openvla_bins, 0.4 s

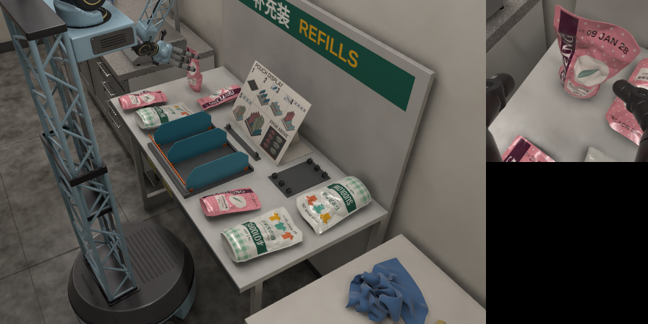R -327 -506 2253, 44 3 90, 85 32 -42, 114, tips 0 -73 176, 30 124 157, 0 65 178, -30 122 159. Camera 1301, 0 -75 -66

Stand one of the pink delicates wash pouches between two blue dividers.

139 98 112 86 69 87 141 128 136 128 128 128 128 128 117 128 128 128 128
